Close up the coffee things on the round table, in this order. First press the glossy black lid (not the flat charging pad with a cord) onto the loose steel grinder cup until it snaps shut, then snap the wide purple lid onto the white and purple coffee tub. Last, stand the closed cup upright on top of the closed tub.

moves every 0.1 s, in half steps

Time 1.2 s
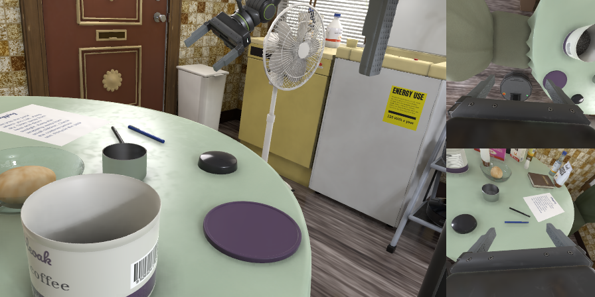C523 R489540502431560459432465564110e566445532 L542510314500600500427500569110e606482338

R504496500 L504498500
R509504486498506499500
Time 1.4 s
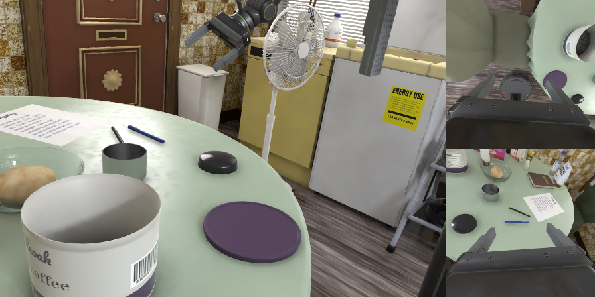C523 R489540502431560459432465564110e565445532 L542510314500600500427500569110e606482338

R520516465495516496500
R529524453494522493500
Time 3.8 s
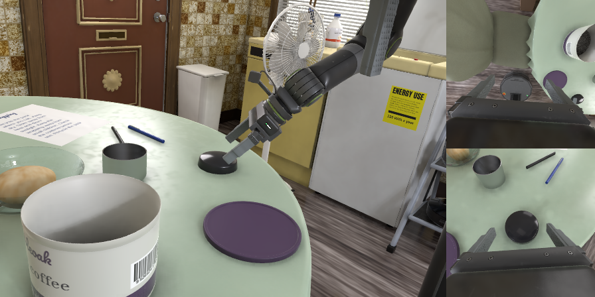C523 R509584450433574504505500600110e599517494 L542510313500600500427500569110e606481338

R466544506
R477530504
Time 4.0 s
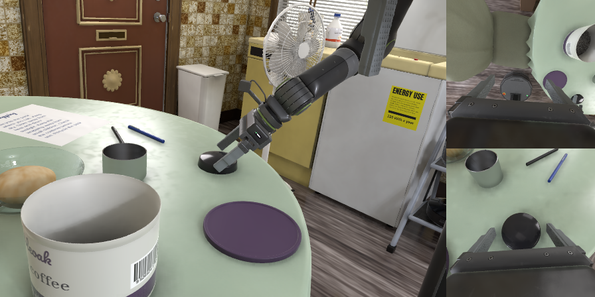C523 R505589451433574504505500600110e595518492 L542510313500600500427500569110e606481338

R490514503
hold
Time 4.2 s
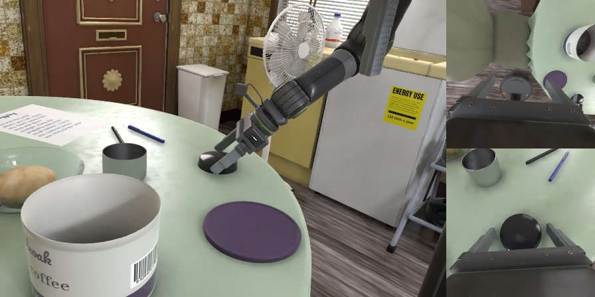C523 R504590451433574504505500600110e594519491 L542510313500600500427500569110e606482338

hold
R503498499500500500465
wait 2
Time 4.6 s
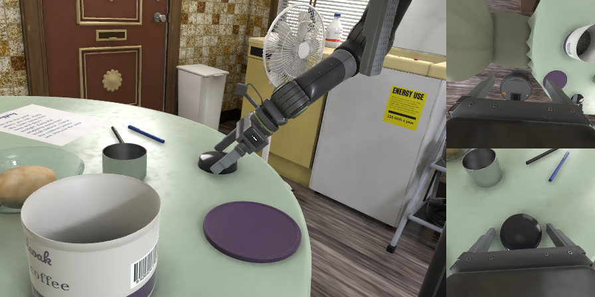C523 R504590451433574504505500600110e593519491 L542510313500600500427500569110e606482338

hold
hold
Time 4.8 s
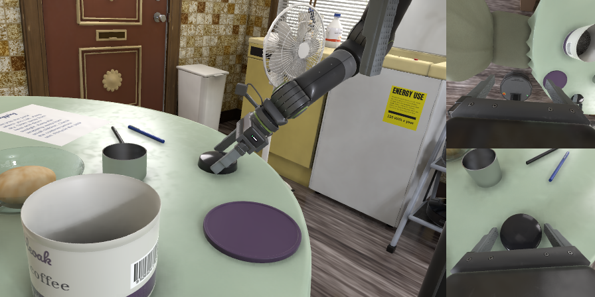C523 R504590451433574504505500600093e593519491 L542510313500600500427500569110e606482338

hold
hold
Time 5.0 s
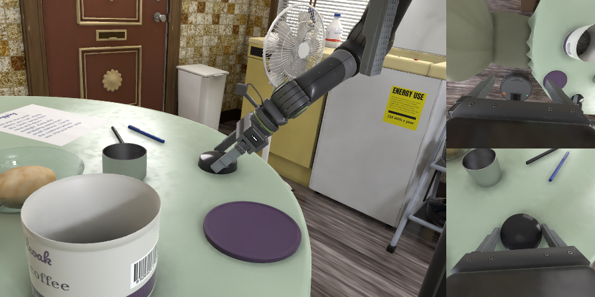C523 R505590451433574504505500600089e593519491 L542510313500600500427500569110e606482338

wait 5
R504496501
hold
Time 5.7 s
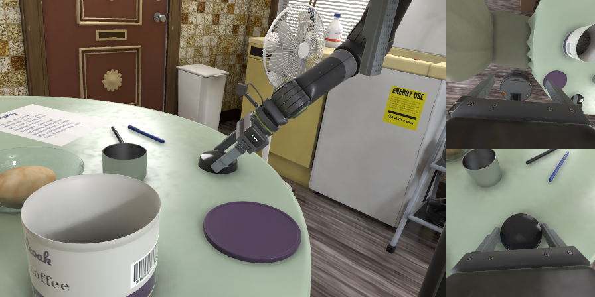C523 R505590451433574504505500600089e594519491 L542510313500600500427500569110e606482338

hold
hold
R503462499
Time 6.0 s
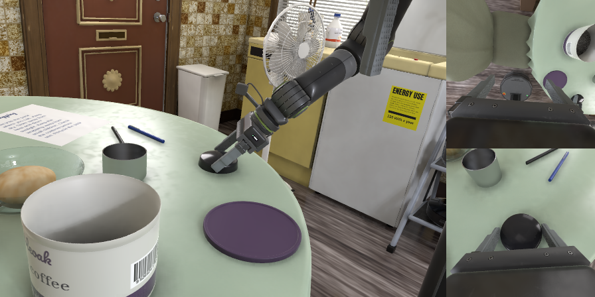C523 R505590451433574504505500600089e594519491 L542510313500600500427500569110e606482338

R497428497
R480420486500496500500
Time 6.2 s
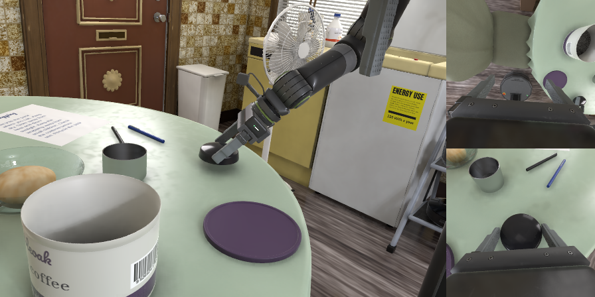C523 R504582450433574503505500600089e593517495 L542510313500600500427500569110e606482338

R458430471500492500500
R438444459500490500500
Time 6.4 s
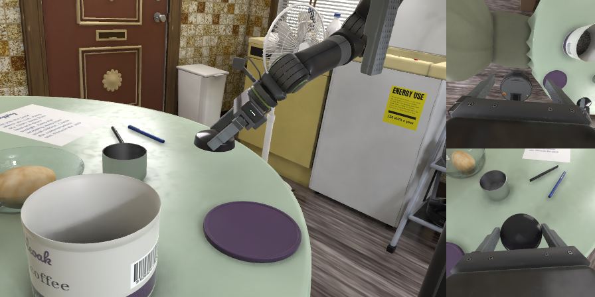C523 R500574448433574501502500600089e588515496 L542510314500600500427500569110e606482338

R428460453500488500500
R427466451499488502500
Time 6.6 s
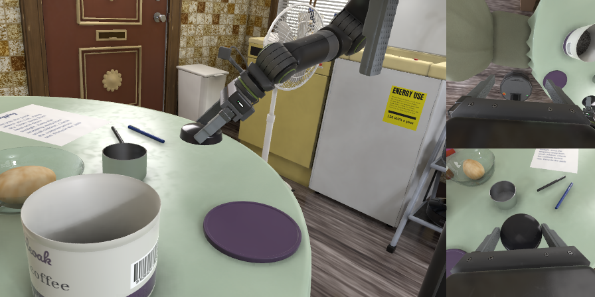C523 R491570442433574498497500600089e579515494 L542510313500600500427500569110e606481338

R429468451499488502500
R438472459500488500500
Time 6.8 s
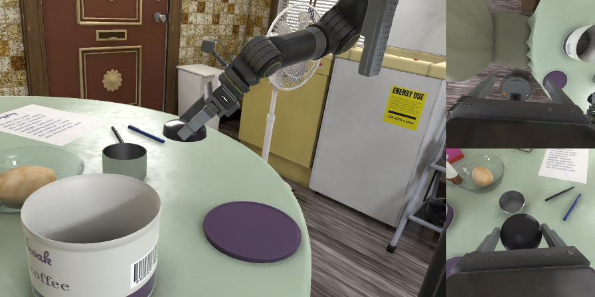C523 R483567437433574495493500600089e571514491 L542510313500600500427500569110e606482338

R451476466500490500500
R473484481
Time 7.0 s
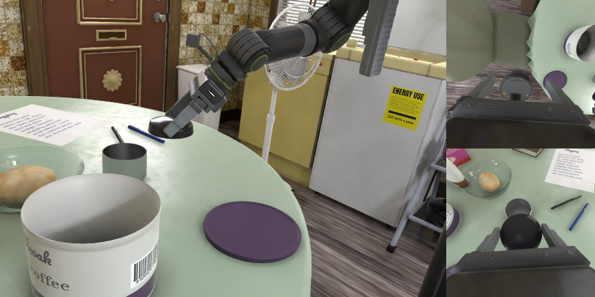C523 R478565434433574493490500599089e566514489 L542510313500600500427500569110e606482338

hold
hold
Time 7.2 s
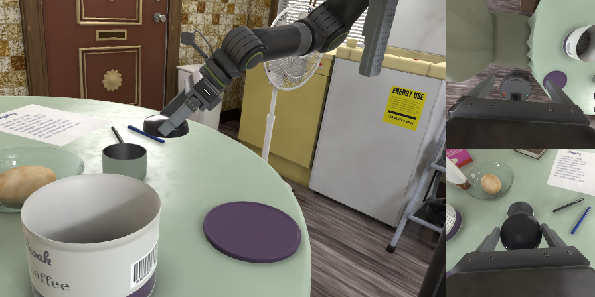C523 R476564432433574492488500599089e565514488 L542510313500600500427500569110e606482338

R504496501
hold
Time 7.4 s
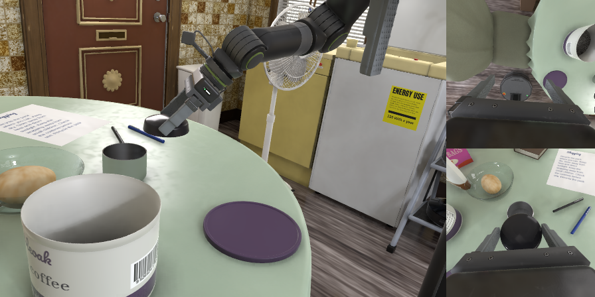C523 R476564432433574492488500599089e565514488 L542510313500600500427500569110e606482338

R488502498
R460512493
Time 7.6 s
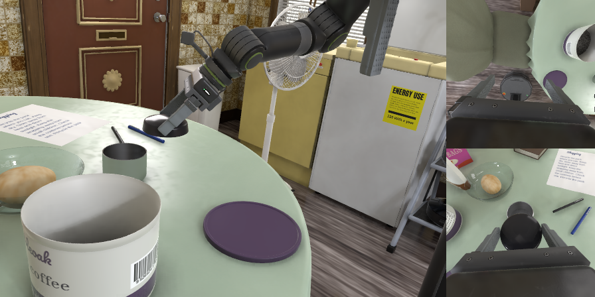C523 R475564432433574492488500599089e564514487 L542510314500600500427500569110e606482338

R439518492
R433520491
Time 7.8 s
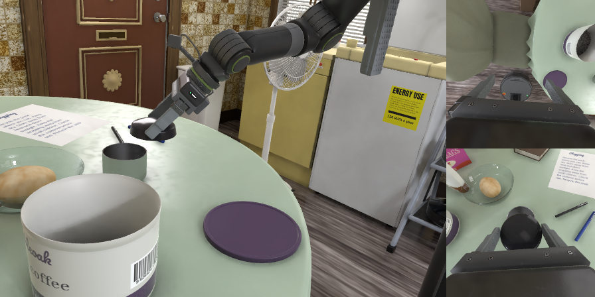C523 R467567431433574492488500599089e559514483 L542510313500600500427500569110e606482338

R439520492
R451522494
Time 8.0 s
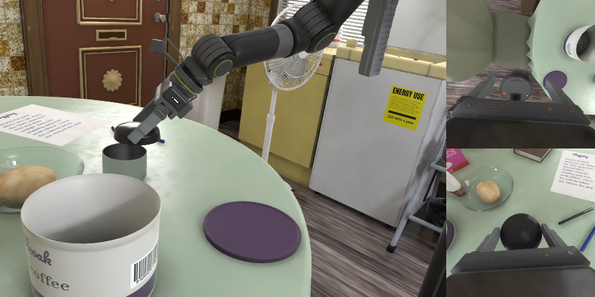C523 R460569430433574492488500599089e554513478 L542510313500600500427500569110e606482338

R471524497
R490524498
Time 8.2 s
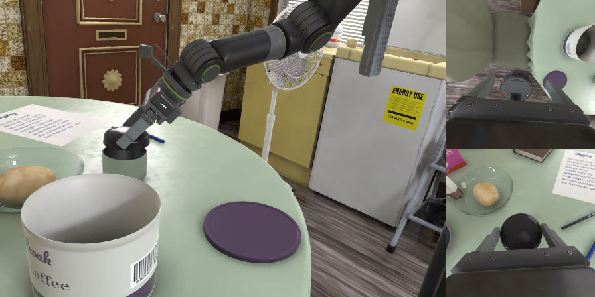C523 R456573430433574492488500599089e552513475 L542510313500600500427500569110e606482338

R500518500
hold
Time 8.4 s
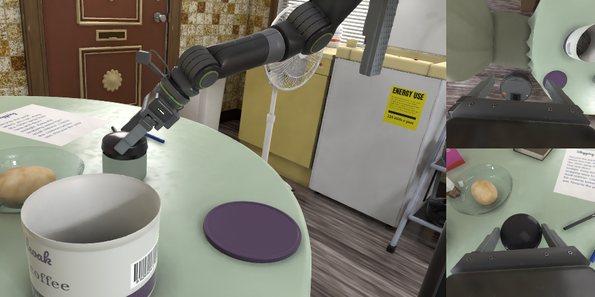C523 R455575430433574492488500599089e552514473 L542510313500600500427500569110e606482338

hold
hold
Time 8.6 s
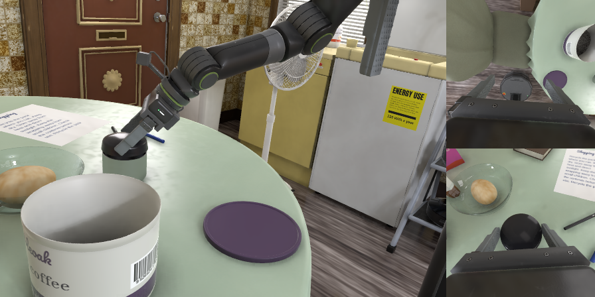C523 R455575430433574492488500599089e552514473 L542510313500600500427500569110e606482338

R504502500
R504508500
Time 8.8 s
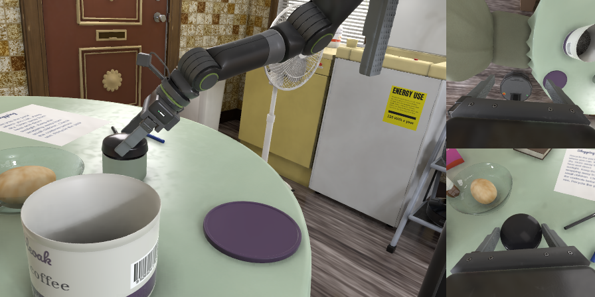C523 R456576430433574492488500599089e552514473 L542510313500600500427500569110e606482338

R503508499
R502506501
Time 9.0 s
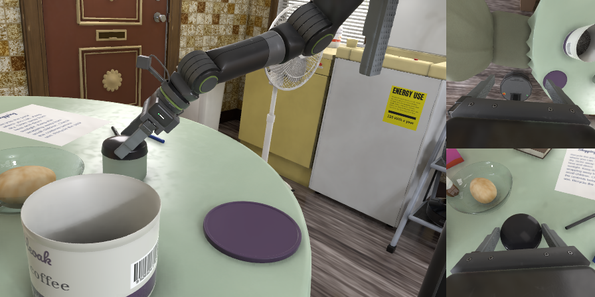C523 R455577430433574492488500599089e552514472 L542510313500600500427500569110e606482338

R504508501
R504512501
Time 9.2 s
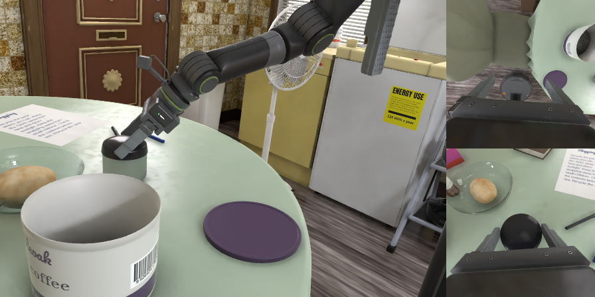C523 R455577430432573492488500599089e552514471 L543510313500600500427500569110e606482338

R504516501
R504518501
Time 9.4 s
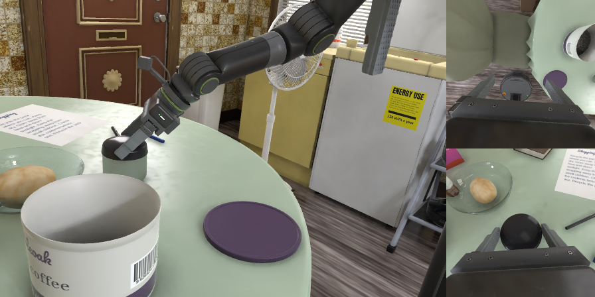C523 R455577430432573492488500599089e552514471 L543510314500600500427500569110e606482338

hold
hold
hold
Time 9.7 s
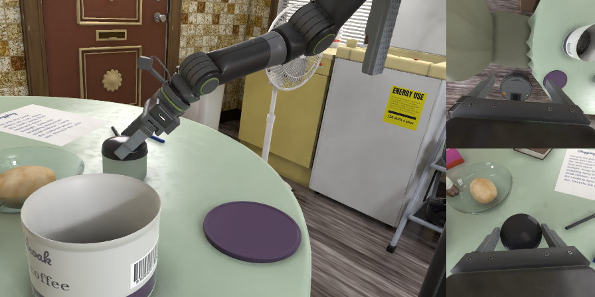C523 R455577430432573492488500599089e552514471 L543510314500600500427500569110e606481338

R504508501 L500500500
R504500501499500497521
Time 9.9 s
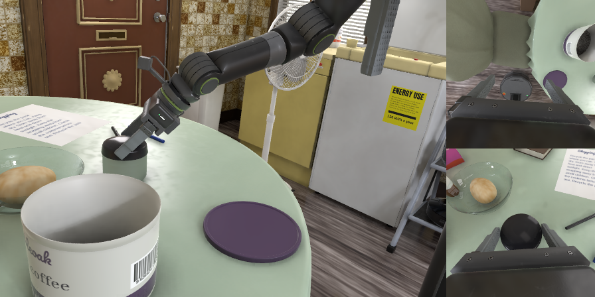C523 R455577430432573492488500599089e552514471 L542510313500600500427500569110e606481338

R504496501
hold
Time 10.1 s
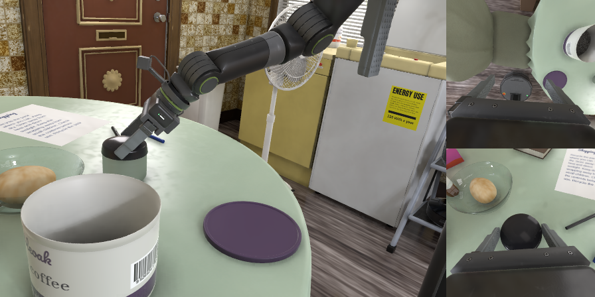C523 R455577430433573492488500599089e552514472 L542510313500600500427500569110e606481338

hold
R504496500500500500500
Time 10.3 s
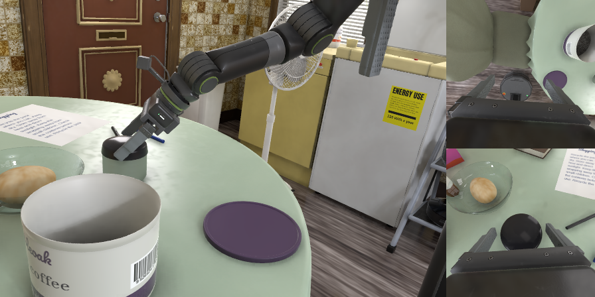C523 R455577430433574492488500599110e552514472 L542510313500600500427500569110e606482338

hold
R502496501
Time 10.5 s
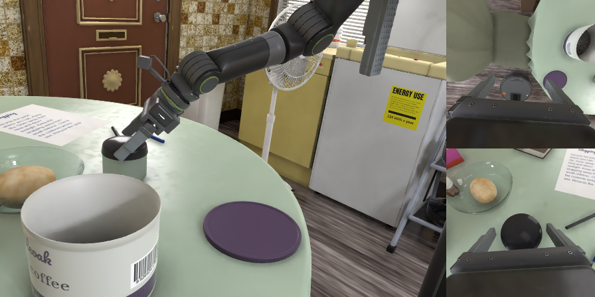C523 R456577430433574492488500599110e552514472 L542510313500600500427500569110e606482338

hold
hold
hold
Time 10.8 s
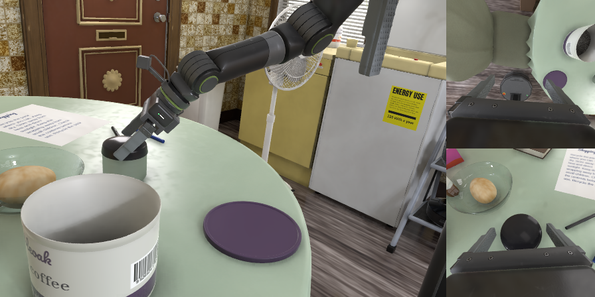C523 R455577430433574492488500599110e552514472 L542510314500600500427500569110e606482338

R513468501503490508500
R525440497504480517500
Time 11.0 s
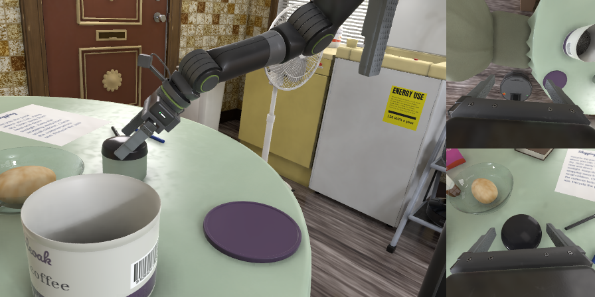C523 R456574430431572491485499599110e553514474 L542510313500600500427500569110e606482338

R544440487506476517500
R561456474508476514493
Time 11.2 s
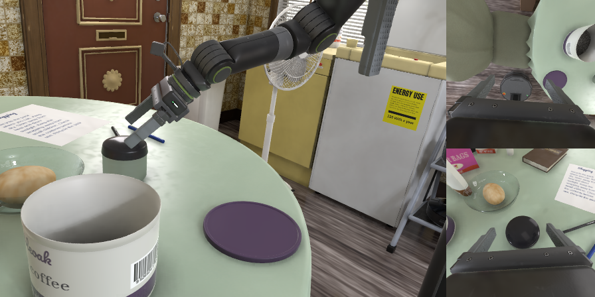C523 R460568428428568486477495597110e557514480 L542510314500600500427500569110e606482338

R577480461507480509500
R585500451504482506489
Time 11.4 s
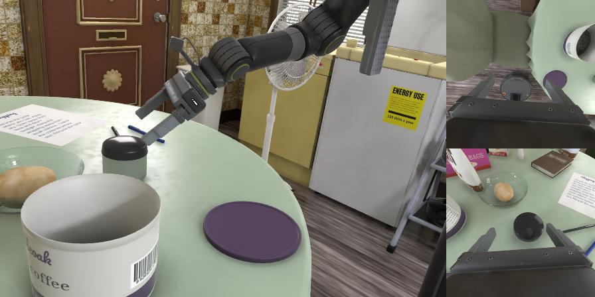C523 R469565425427566482469491595110e563516482 L542510314500600500427500569110e606482338

R586508449501486503500
R587508452502488501484
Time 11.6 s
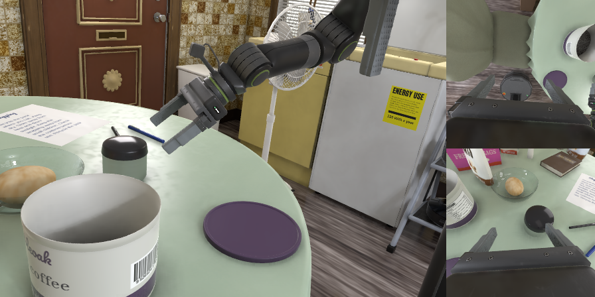C523 R478566419427565479464490593099e571519481 L542510313500600500427500569110e606482338

R589508453501490498500
R589508453499494497496
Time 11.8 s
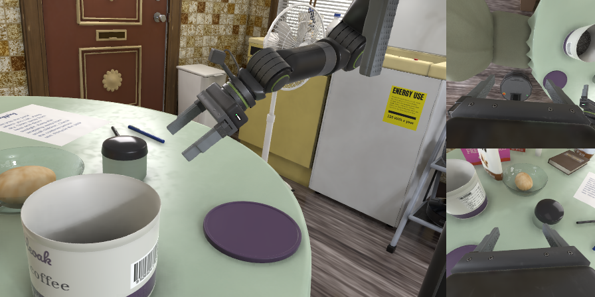C523 R488567413428566476460490591094e579523478 L542510313500600500427500569110e606482338

R587508452499496497500
R587510452500498496495
